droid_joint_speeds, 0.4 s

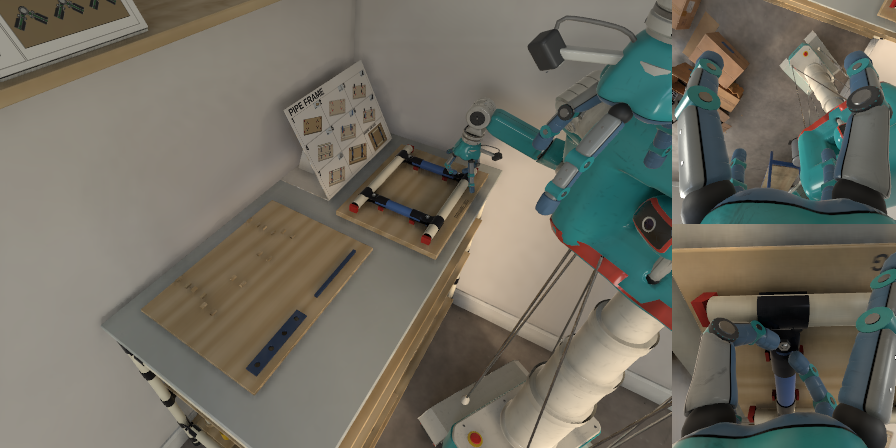R joints -40 9 65 118 41 -102 -41, -41 -597 851, 4 -6 -100, 96 -29 5, 17, tips 0 -15 111, 94 0 110, 0 15 112, -96 0 108. L joints 132 19 -76 42 -57 115 -31, 417 -17 1390, 0 0 -100, 0 -100 0, 126, tips 0 73 123, 73 0 123, 0 -73 123, -73 0 123. Torso joints 524. Base. Camera 770 129 1616, -33 -64 -70, -89 45 0

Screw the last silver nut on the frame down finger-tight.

[-0.45, 0.30, -0.41, 0.00, 0.35, 0.39, -1.72, 0.86, 0.000, 0.002, 0.002, 0.000, 0.000, 0.000, 0.000, -0.015, -0.006, 0.000, 0.000, 0.000, 0.01, -0.01, 0.00, -0.03, 0.00, 0.01, -0.01, 0.00, 0.000, 0.000, 0.000, 0.000, 0.000, 0.000, 0.000, 0.000, 0.000, 0.000, 0.000, 0.000, -0.004, 0.000, 0.000, 0.000]
